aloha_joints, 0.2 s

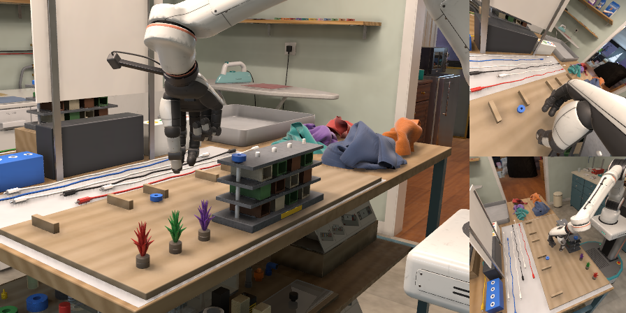R joints -28 30 86 -64 84 83, 666 178 970, 0 0 -100, 45 -89 0, 44, tips 21 34 177, 34 99 178, 9 99 178, -14 57 94, -31 55 85. Torso joints 499. Base. Camera -74 975 1233, 59 -78 -23, -79 -61 3
[-0.497, 0.527, 1.493, -1.110, 1.461, 1.450, 0.32, 0.021, 0.034, 0.177, 0.034, 0.099, 0.178, 0.009, 0.099, 0.178, -0.014, 0.057, 0.094, -0.031, 0.055, 0.085, 0.499, 0.000, 0.000, 0.000]

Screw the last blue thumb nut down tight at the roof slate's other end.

[-0.482, 0.496, 1.558, -1.094, 1.292, 1.408, 0.32, 0.022, 0.034, 0.177, 0.034, 0.099, 0.178, 0.009, 0.100, 0.178, -0.014, 0.057, 0.094, -0.030, 0.056, 0.085, 0.499, 0.000, 0.000, 0.000]
